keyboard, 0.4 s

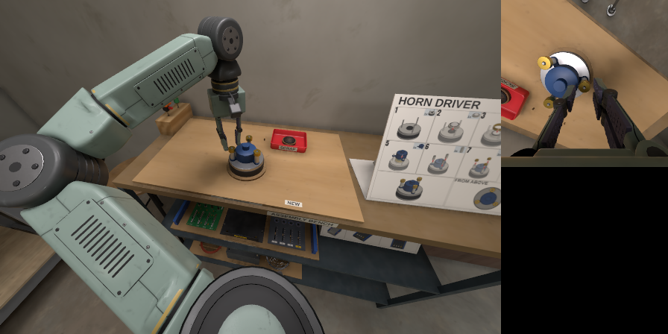R -59 299 416, 0 100 -1, -93 0 -36, 30. Base. Camera 436, 0 70 71, 100 0 0

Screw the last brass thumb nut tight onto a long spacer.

> a31 r35 s5 e13 z20
